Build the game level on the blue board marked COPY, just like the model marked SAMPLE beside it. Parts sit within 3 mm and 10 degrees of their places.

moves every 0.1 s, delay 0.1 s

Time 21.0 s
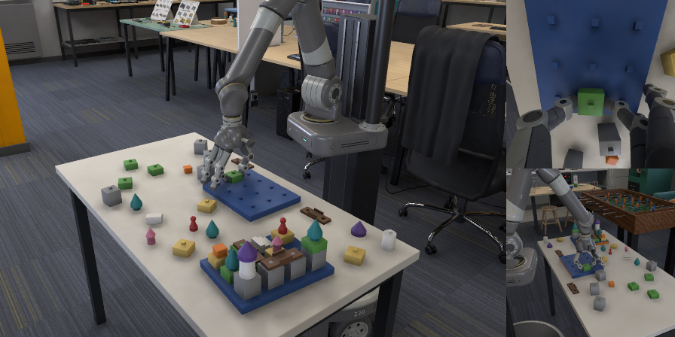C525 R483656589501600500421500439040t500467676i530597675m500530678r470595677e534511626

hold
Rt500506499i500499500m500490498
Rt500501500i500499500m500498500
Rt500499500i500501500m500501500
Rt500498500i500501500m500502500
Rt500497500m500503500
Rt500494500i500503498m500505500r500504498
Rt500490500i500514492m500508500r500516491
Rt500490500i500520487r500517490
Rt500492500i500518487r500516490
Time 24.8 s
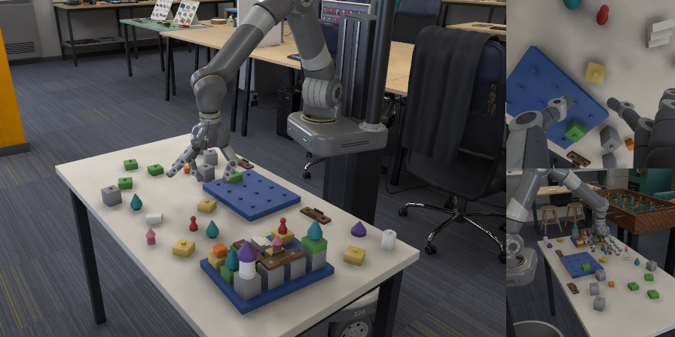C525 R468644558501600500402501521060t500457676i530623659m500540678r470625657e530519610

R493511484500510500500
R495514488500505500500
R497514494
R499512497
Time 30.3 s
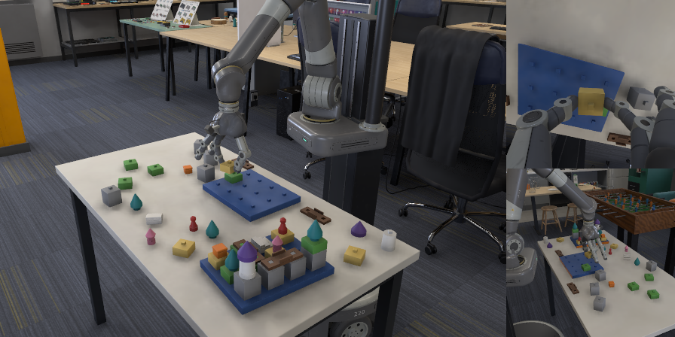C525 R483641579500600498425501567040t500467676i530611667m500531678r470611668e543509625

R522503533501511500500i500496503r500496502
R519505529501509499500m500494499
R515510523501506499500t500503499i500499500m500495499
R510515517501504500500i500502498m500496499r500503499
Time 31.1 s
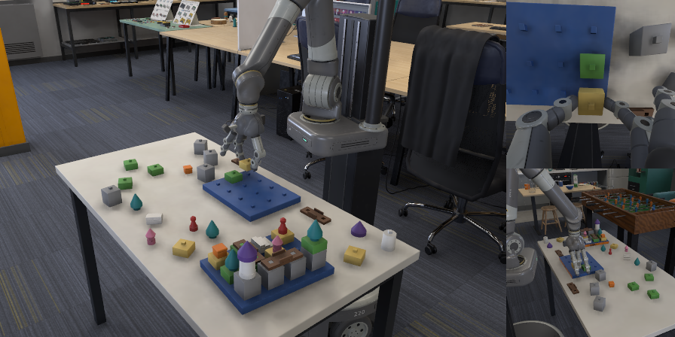C525 R496650599500600499441500580041t500467676i530612667m500531678r470611667e549506635

R500505500i500497502r500497502
R500501500t500504499i500496503r500498501
Rt500503499i500497502m500496499r500498501
Rt500502499i500500499
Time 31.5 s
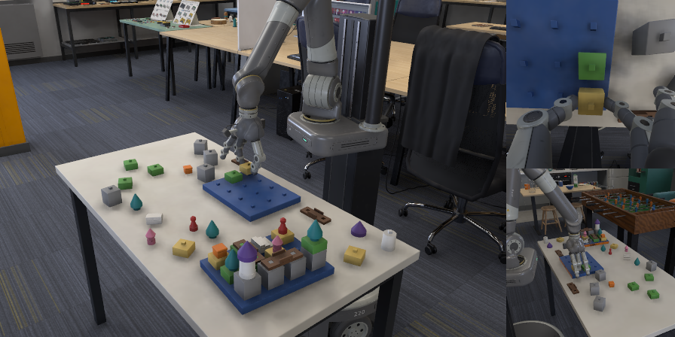C525 R496653599500600499440500580040t500467676i530611668m500531678r470611668e548507633

Ri500503497m500497499r500502498
R500501500499499500500t500501500i500506496m500498500r500505497
R500503499499498500500i500507496r500506496
R500504500m500497499
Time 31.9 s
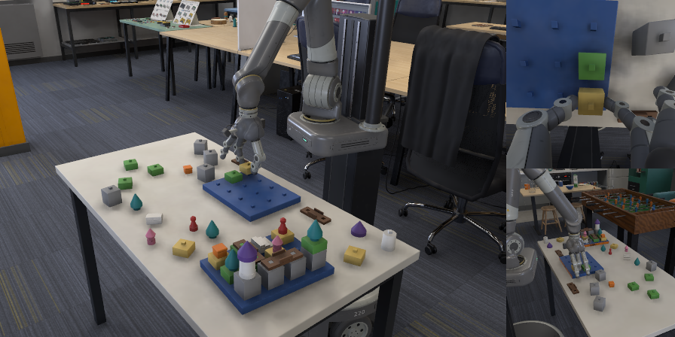C525 R496653599500600499440501580041t500467676i530613666m500531678r470613666e548507633

R500504500
R501504500i500502499r500501499
R501504500i500503497m500498500r500502499
R500504500i500503497
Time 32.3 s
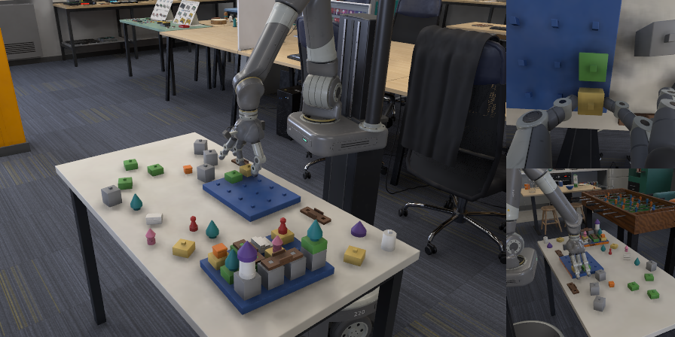C525 R496655598500600499439501579041t500467676i530618663m500531678r470617663e546507632

R500504500t500503499i500502498m500497499
R500505500r500501499
R500505500t500502499m500497499
Rt500502499m500496499
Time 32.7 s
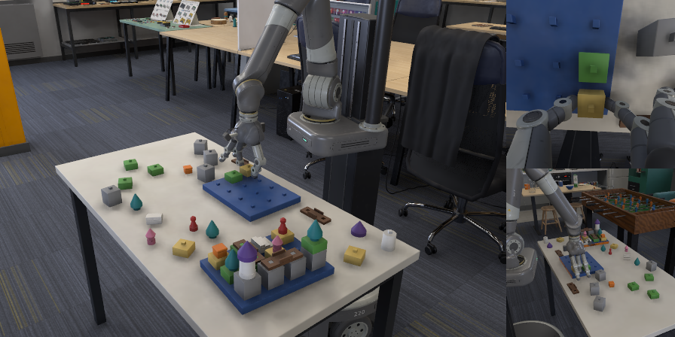C525 R496656598500600499439501579041t500467676i530616664m500531678r470619662e545508630

R500500500t500505499i500502498m500492498r500497502
Rt500506499i500499501m500490498r500492506
Ri500497502r500492506
Ri500497502r500492505
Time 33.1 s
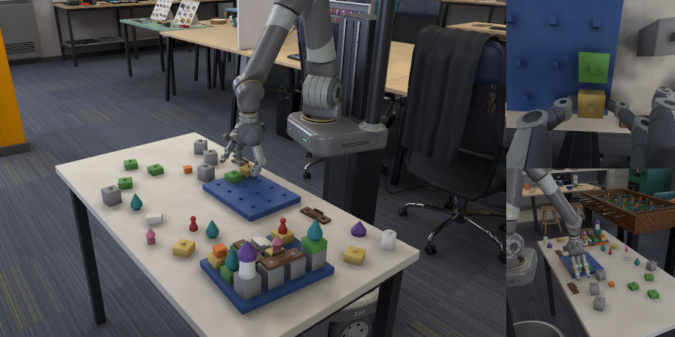C525 R496657598500600499439501579040t500468676i530614666m500531677r470616664e545508630

Ri500496503r500492505
Ri500494504r500492505
Rt500508498i500497502m500487497r500492504
Rt500512497m500480495
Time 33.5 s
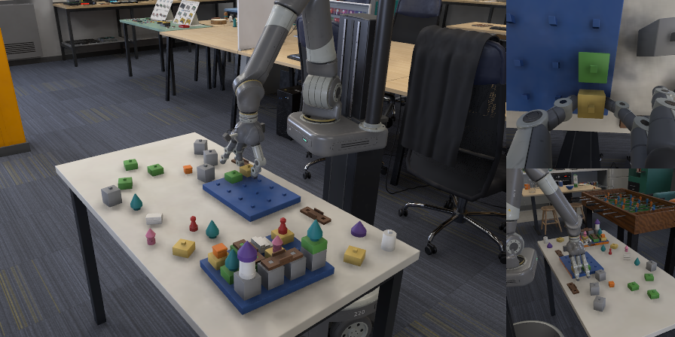C525 R496657598500600498439501579039t500468676i530610669m500531677r470606671e545508630

R499499500t500513497i500499501m500478494r500495503
Rt500513496i500497502r500495502
Ri500498501r500495502
Ri500501499
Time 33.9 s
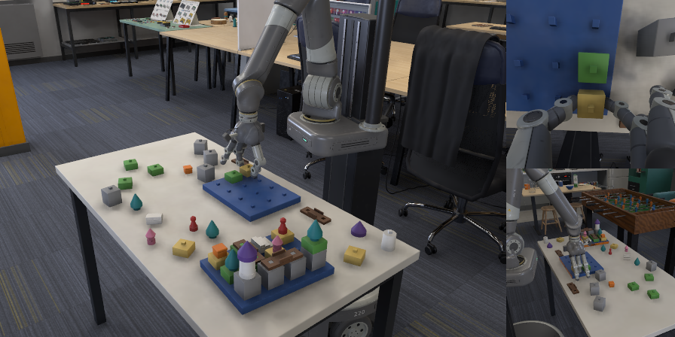C525 R496656599500600499439501579038t500468676i530607671m500530678r470599675e545508630

R499501500i500499500r500499501
R499502500i500497502
R500500500i500495503
hold
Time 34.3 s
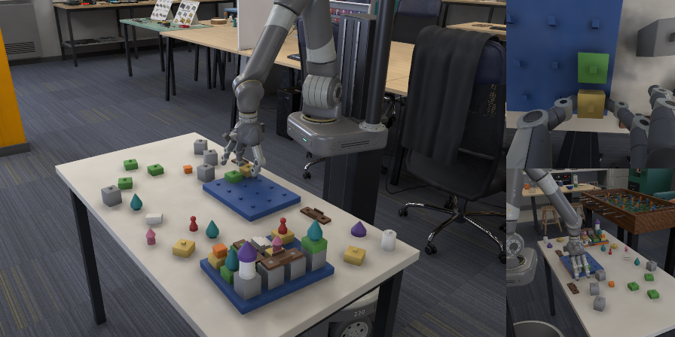C525 R496657599500600499439501579038t500468676i530605672m500530678r470596676e545508630

Ri500499500r500499500
Ri500499500
Ri500498501
Ri500496502
hold
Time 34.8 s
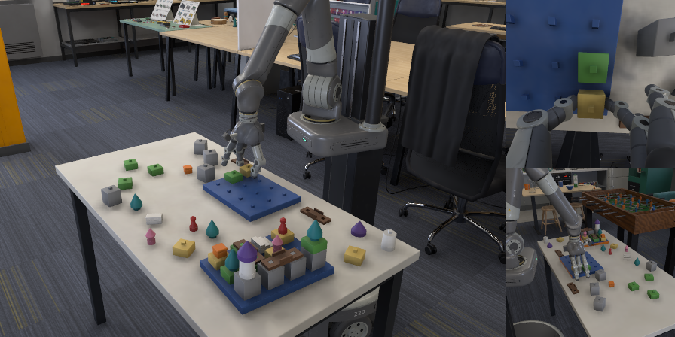C525 R496657599500600499439501579038t500468676i530601674m500530678r470594676e545508630

hold
R500499500
Ri500498500
hold
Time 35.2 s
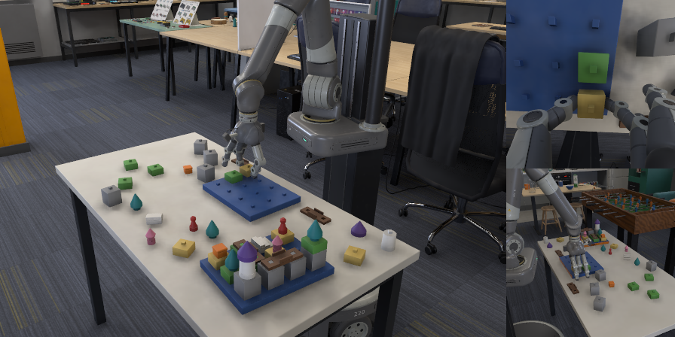C525 R496656599500600499439501579038t500468676i530598675m500530678r470594676e545508630

Ri500498501m500479493
hold
R500501500
R500502500
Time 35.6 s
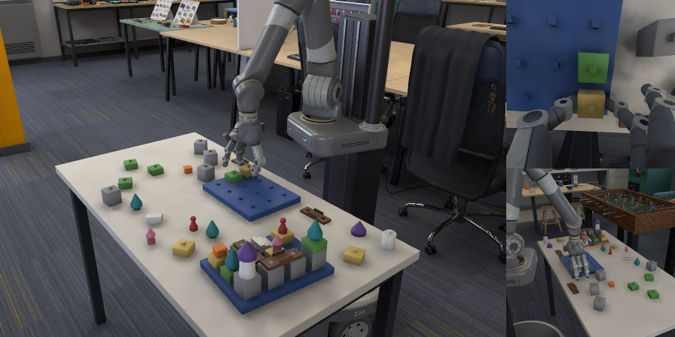C525 R496656598500600498439501579038t500468676i530596676m500530678r470594676e545508630

R500503500
R500500500
hold
hold
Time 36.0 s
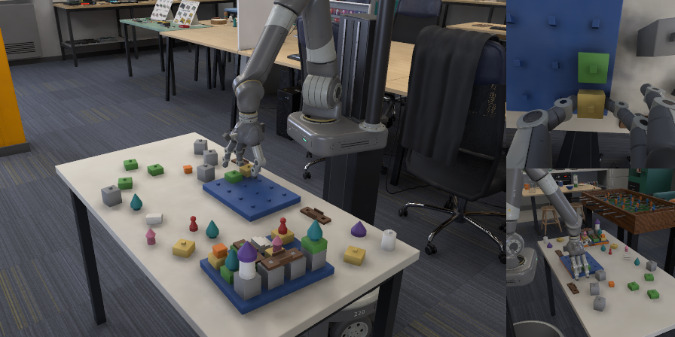C525 R496657599500600499439501579038t500468675i530595676m500530678r470594676e545508630

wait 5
R500501500
hold
R500502500
hold
R500501500
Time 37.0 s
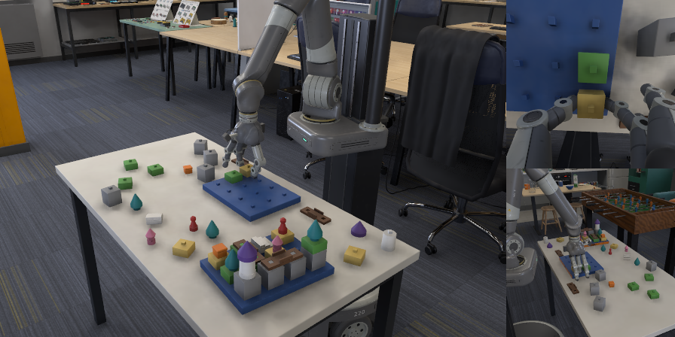C525 R496657599500600498439501579038t500468675i530595676m500530677r470594676e545508630

R501500500
hold
R500499500
R499498499
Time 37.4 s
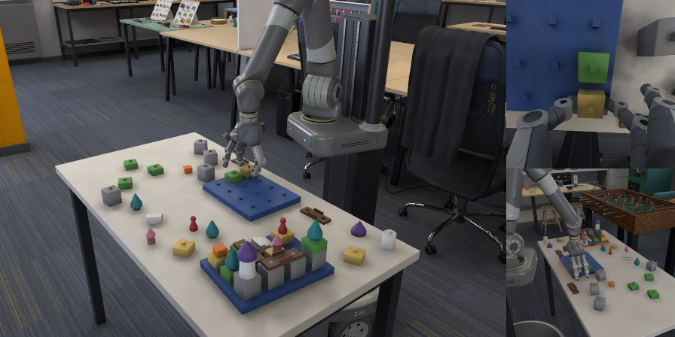C525 R496657599500600499439501579038t500468675i530595676m500530678r470594676e545508630

R499499499
hold
R500502500
hold
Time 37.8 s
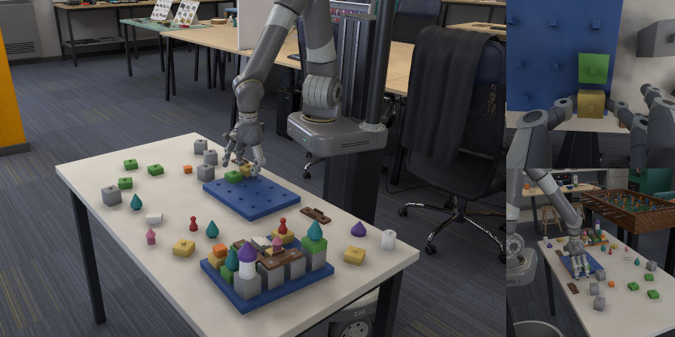C525 R496656598500600499439501579038t500468675i530595676m500530678r470594676e545508630

R500502500
hold
R499500501
R500500502
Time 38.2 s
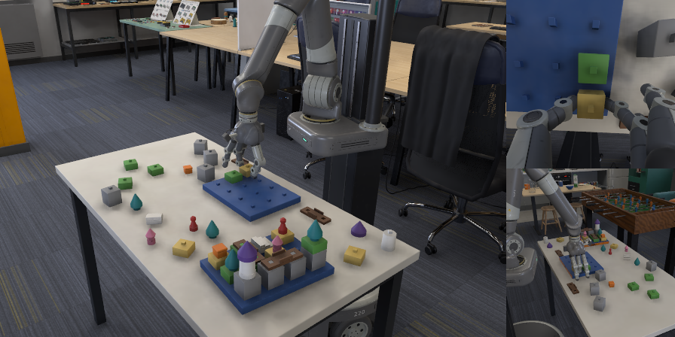C525 R496657598500600499439501579038t500468675i530595676m500530677r470594676e545508630

R500500501
R500499501
R501498501
R501500501
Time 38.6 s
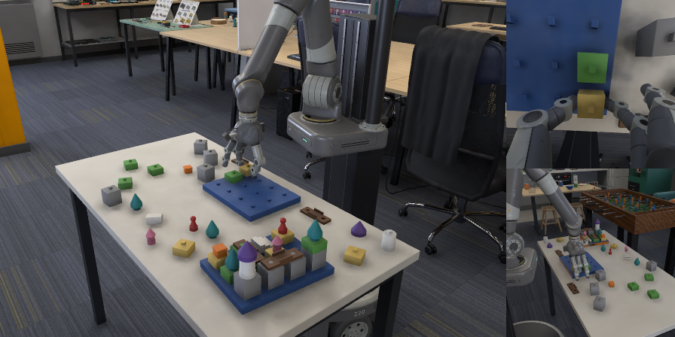C525 R496656599500600499439501579038t500468675i530595676m500530678r470594676e545508630

hold
R500502500
hold
R500501500
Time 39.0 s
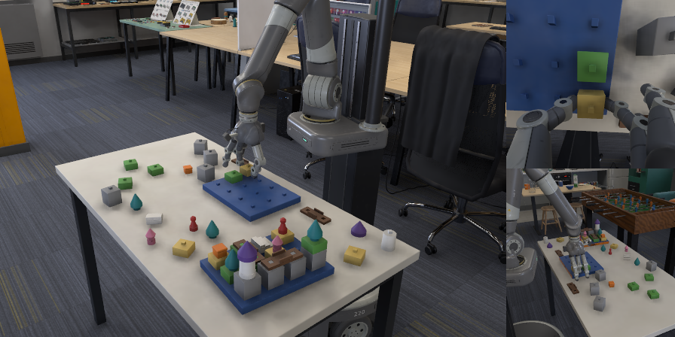C525 R496657599500600498439501579038t500468675i530595676m500530677r470594676e545508630

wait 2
R501499500
R501500499
R501501500
R500501500
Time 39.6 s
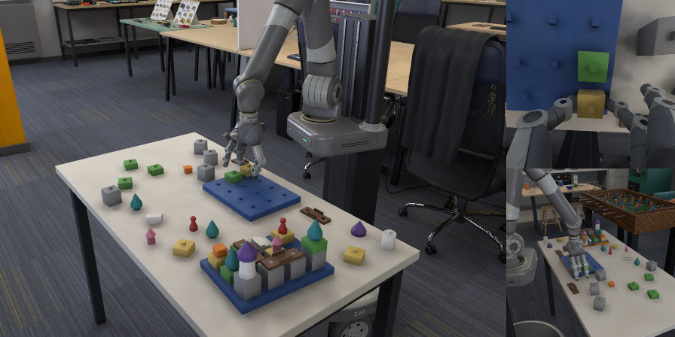C525 R496657599500600498439501579038t500468675i530595676m500530677r470594676e545508630

R500502500
R501502500
R500501500
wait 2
R500502501
hold
R500502500
R501501499
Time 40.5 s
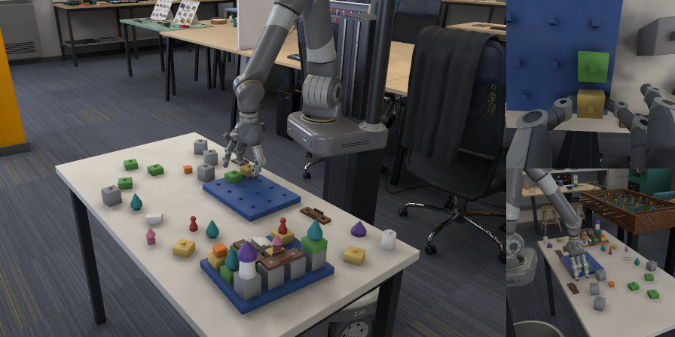C525 R496657599500600498439501579038t500468675i530595676m500530677r470594676e545508630

R501500500
hold
R500501500
R500502500
hold
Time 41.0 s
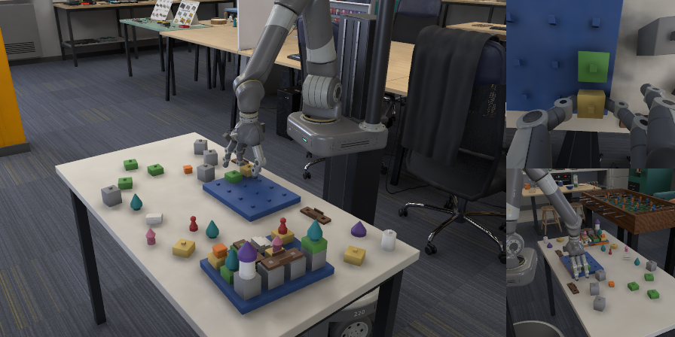C525 R496657599500600498439501579038t500468675i530595676m500530677r470594676e545508630

R501502499
R500501498
R500500497
R500501499
R500501501
R500502501
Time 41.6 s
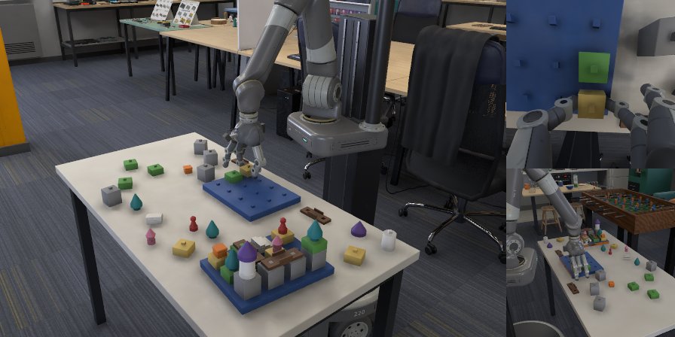C525 R496657598500600499439501579038t500469675i530595676m500530677r470594676e545508630

hold
hold
R500502499
R499500498
R498500498
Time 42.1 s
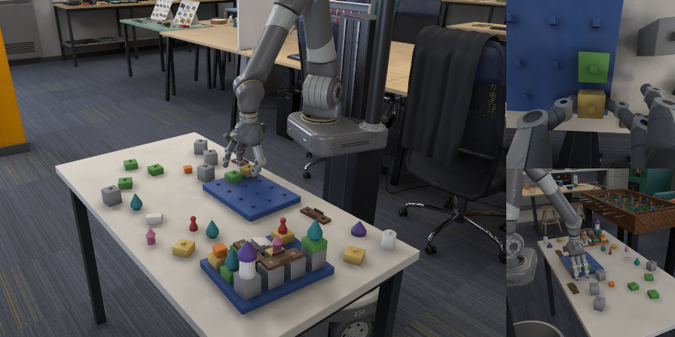C525 R496657599500600499439501579038t500469675i530595676m500530677r470594676e545508630

R498500499
R499499499500500500500
hold
R500500500
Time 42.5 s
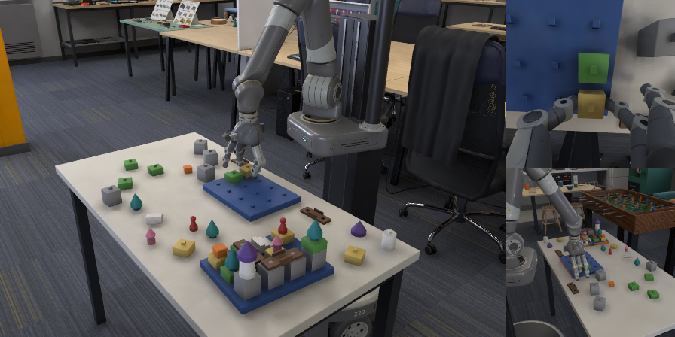C525 R496657598500600499439501579038t500469675i530595676m500530677r470594676e545508630

R500501500
R500502500
hold
R499502500
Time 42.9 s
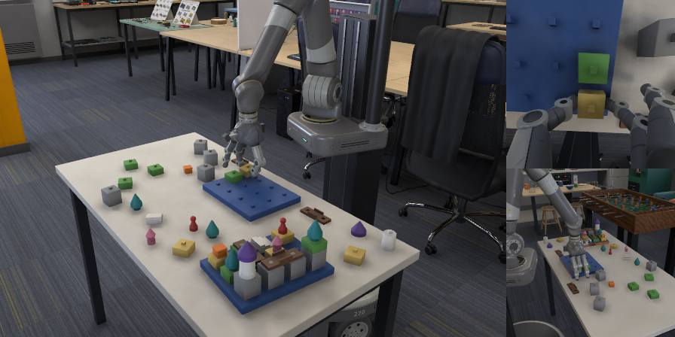C525 R496657598500600499439501579038t500469675i530595676m500530677r470594676e545508630

R498501500
R498500501
R498500501
R498499501
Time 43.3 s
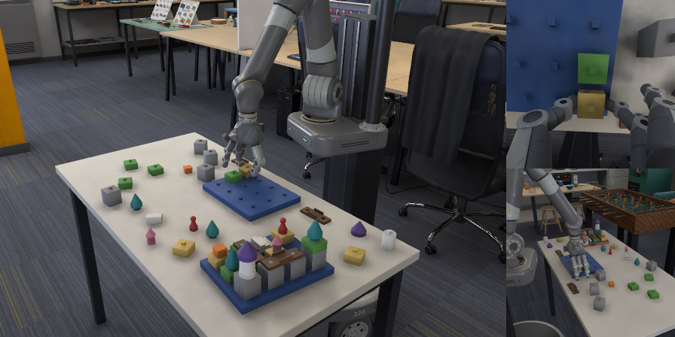C525 R496657598500600499439501579038t500469675i530595676m500530677r470594676e545508630

R500499501
hold
R500501501
hold
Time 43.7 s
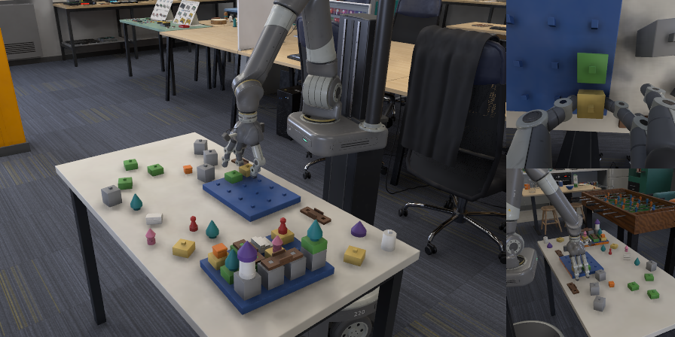C525 R496656599500600499439501579038t500468675i530595676m500530677r470594676e545508630

R500502500
hold
R500501502
R501500502
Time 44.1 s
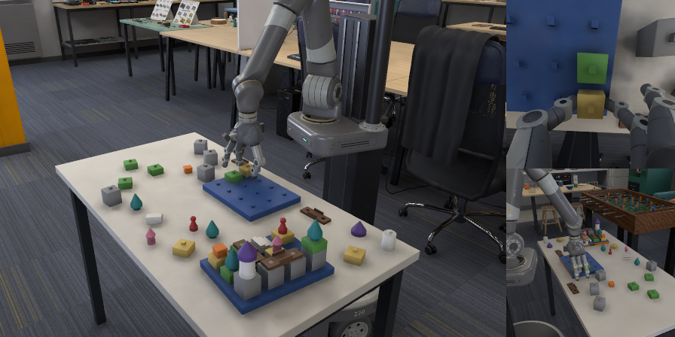C525 R496657599500600499439501579038t500468675i530595676m500530677r470594676e545508630

hold
R502500501
R502499501
R501499500
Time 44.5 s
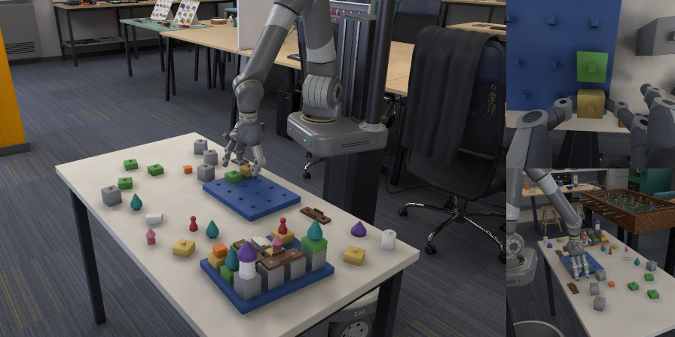C525 R496657599500600499439501579038t500468675i530595676m500530677r470594676e545508630

R500501500
R500502500
R500502500
hold
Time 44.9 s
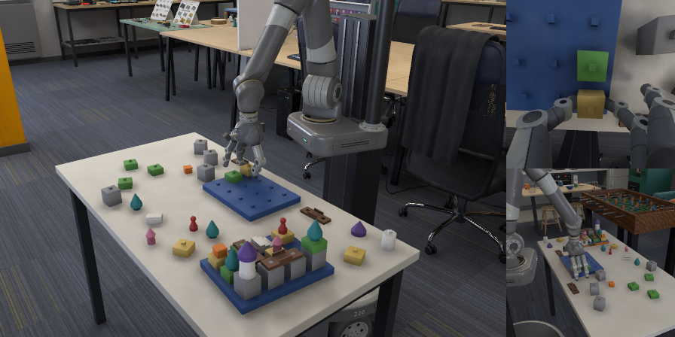C525 R496657599500600499439501579038t500468675i530595676m500530677r470594676e545508630

R500501499
R501500499
R501499499
hold
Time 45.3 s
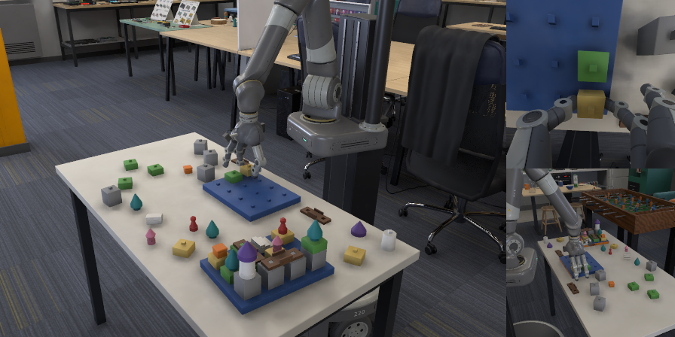C525 R496657599500600499439501579038t500468675i530595676m500530677r470594676e545508630

R500498498
hold
R500500500
hold
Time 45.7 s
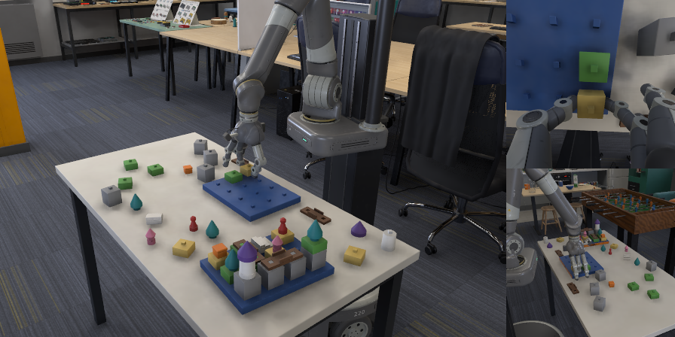C525 R497656598500600499439501579038t500468675i530595676m500530677r470594676e546508630

R500502501
hold
R500502500
R500502499
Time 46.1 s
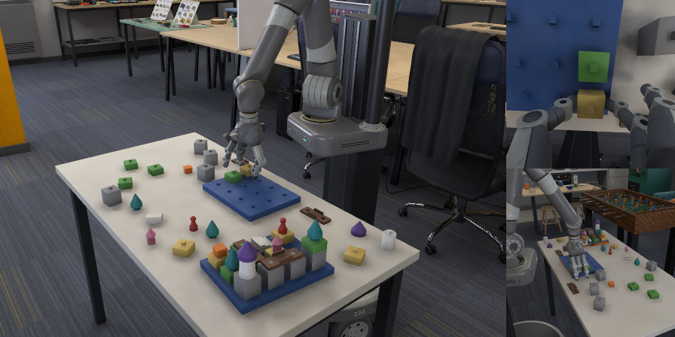C525 R496657599500600499439501579038t500468675i530595676m500530677r470594676e545508630

R501500498
R500499497
R500500499
R500501501
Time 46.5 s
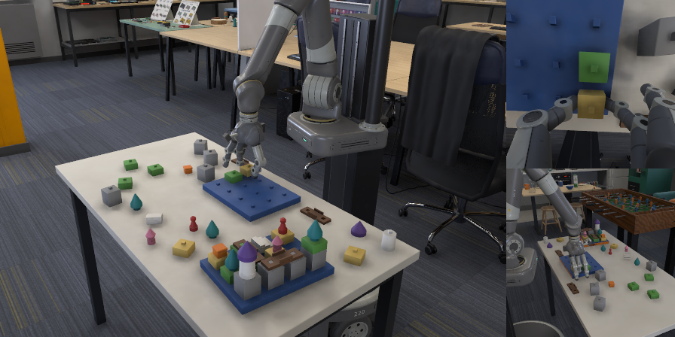C525 R496656598500600499439501579038t500469675i530595676m500530677r470594676e545508630

R500502501
hold
R500502500
hold
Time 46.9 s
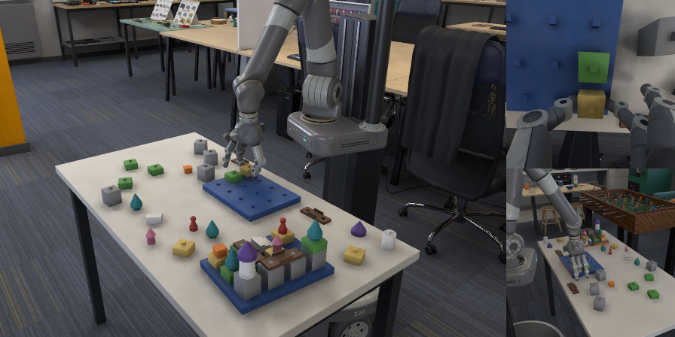C525 R496657599500600499439501579038t500469675i530595676m500530677r470594676e545508630

R500501498
R499500497
R499500498
R498498499
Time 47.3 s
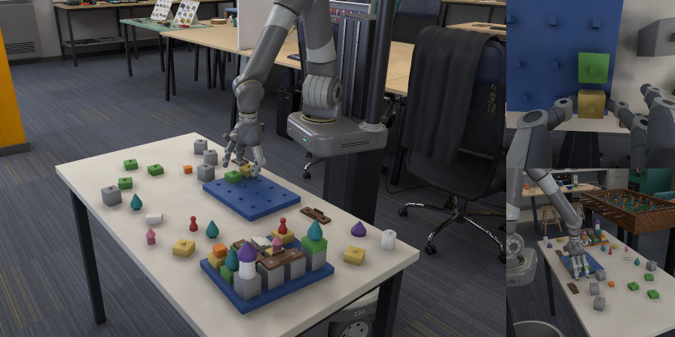C525 R496657598500600499439501579038t500469675i530595676m500530677r470594676e545508630

R499499499
hold
R500502500
hold
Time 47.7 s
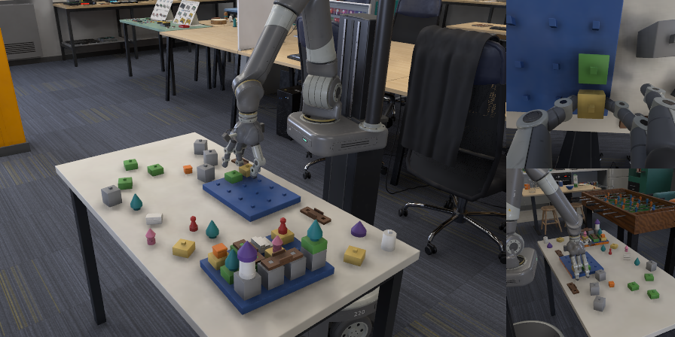C525 R496656598500600499439501579038t500469675i530595676m500530677r470594676e545508630

R501502500
R500502501
R500501502
R501500503
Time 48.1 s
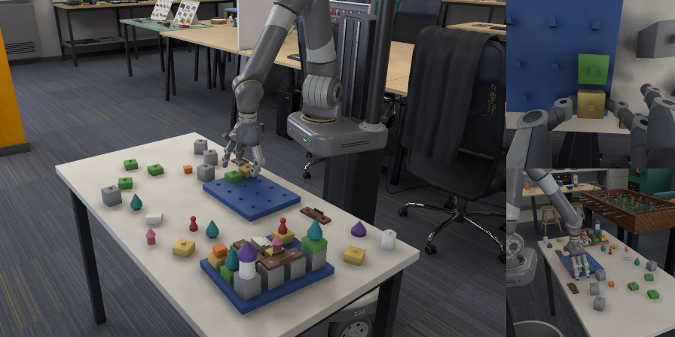C525 R496657598500600499439501579038t500469675i530595676m500530677r470594676e545508629

hold
R501499500
hold
hold
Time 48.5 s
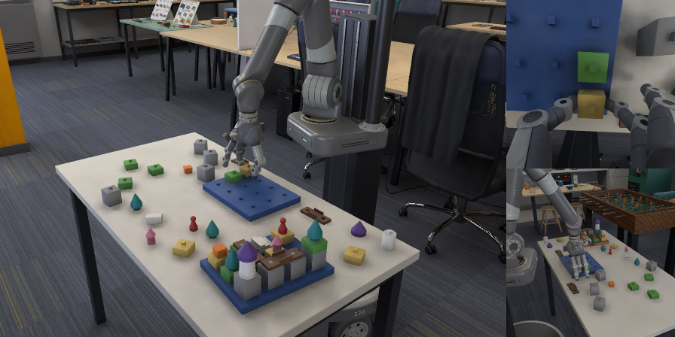C525 R496656599500600499439501579038t500469675i530595676m500530677r470594676e545508630

hold
R500501500
R500502500
R500502500
R500502500
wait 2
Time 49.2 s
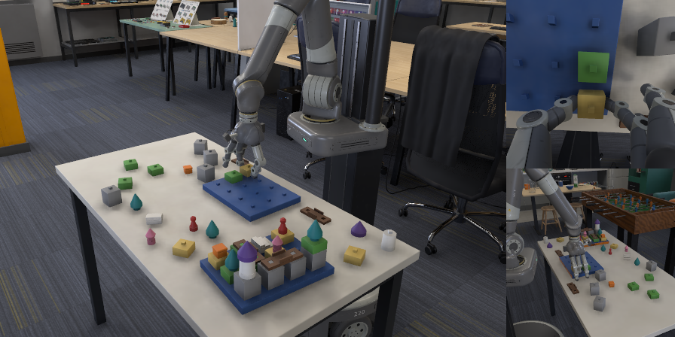C525 R496657599500600499439501579038t500469675i530595676m500530677r470594676e545508630

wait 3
R499500499
hold
R500500500
R500499501
R500499500
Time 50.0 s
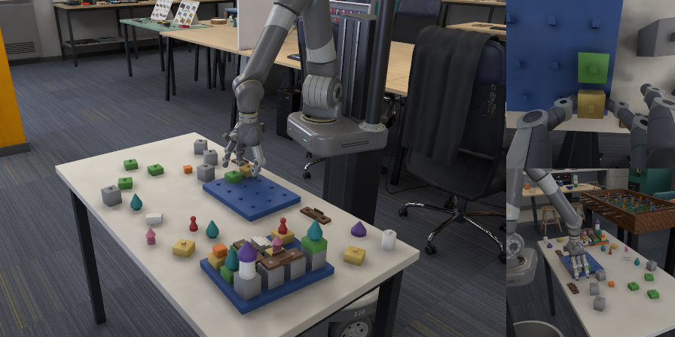C525 R496657599500600499439501579038t500469675i530595676m500530677r470594676e545508630

hold
R500501500
hold
R500502500
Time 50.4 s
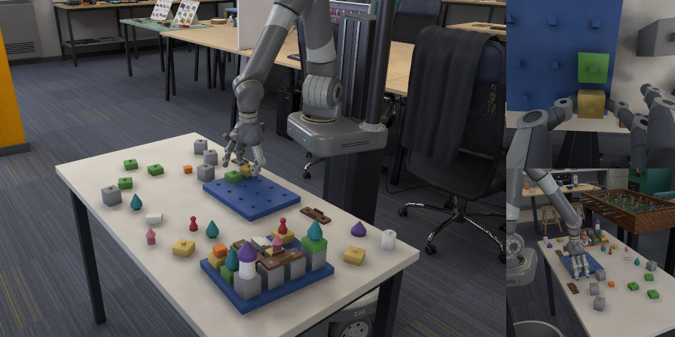C525 R496657599500600499439501579038t500469675i530595676m500530677r470594676e545508630

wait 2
R500501500
R500500500
hold
R500499499
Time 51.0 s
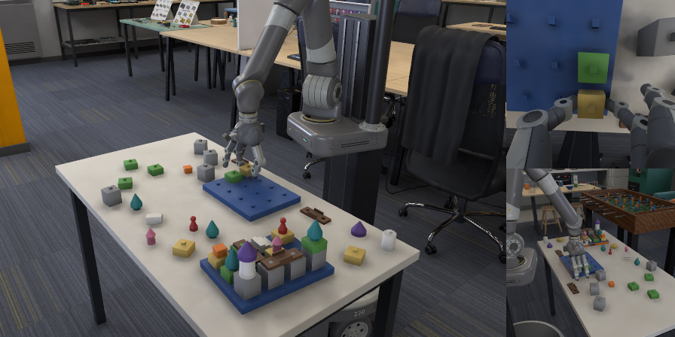C525 R496657599500600499439501579038t500469675i530595676m500530677r470594676e545508630

R500498499
R500499500
R500501500
R500502500
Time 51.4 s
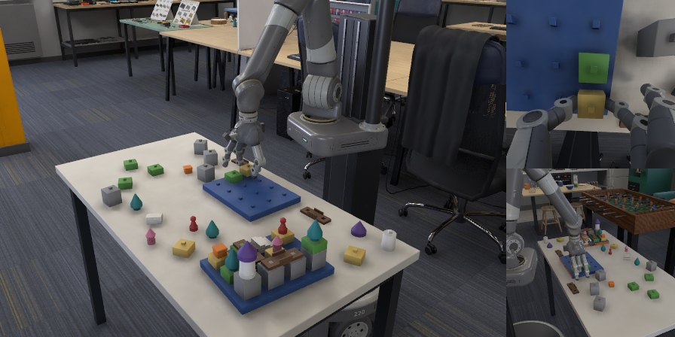C525 R496656598500600499439501579038t500469675i530595676m500530677r470594676e545508630

R500502500
hold
hold
R500500501
R500499500
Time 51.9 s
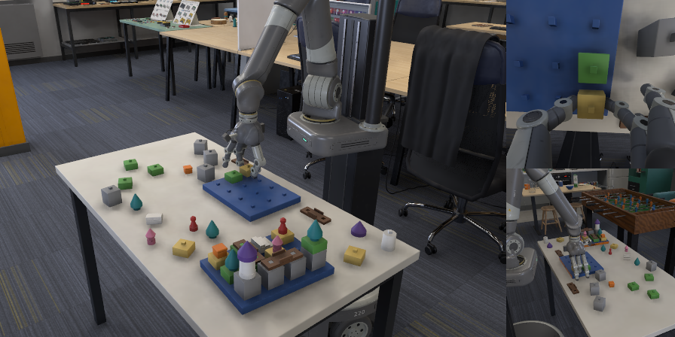C525 R496657598500600499439501579038t500469675i530595676m500530677r470594676e545508630

R500500500
R500499500
hold
hold
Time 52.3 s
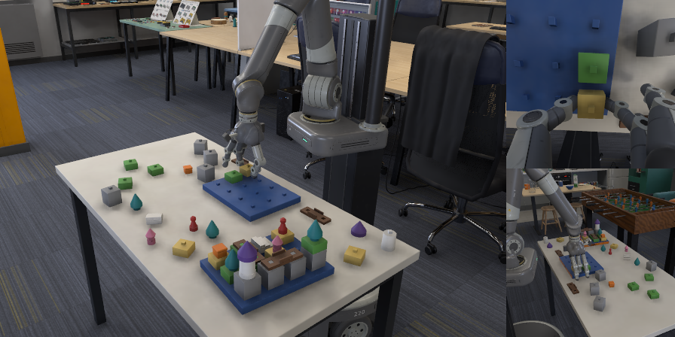C525 R496656598500600499439501579038t500469675i530595676m500530677r470594676e545508630

hold
R500501500
R500502500
R500502500
R500502500
hold
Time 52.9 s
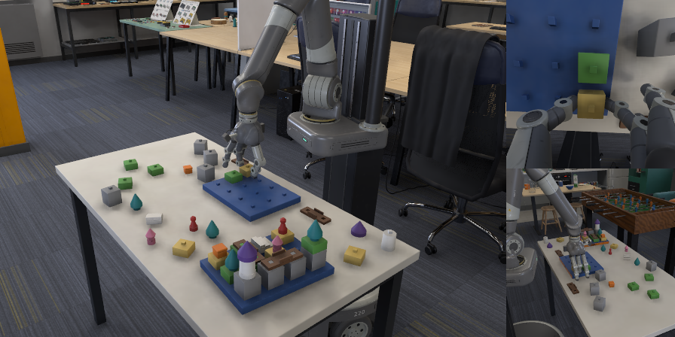C525 R496657598500600499439501579038t500469675i530595676m500530677r470594676e545508630

R499501501
hold
hold
R500500500
hold
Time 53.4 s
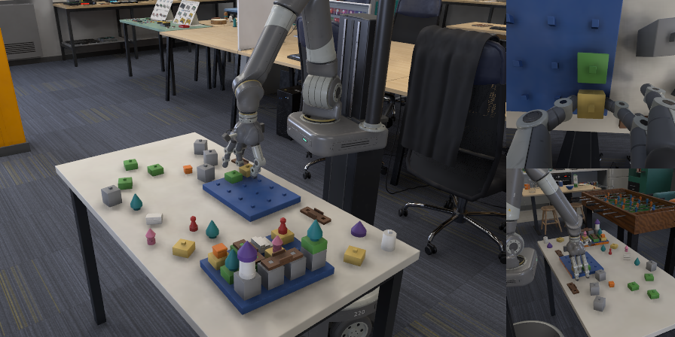C525 R496657599500600499439501579038t500468675i530595676m500530677r470594676e545508630

hold
hold
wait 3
R501500501
hold
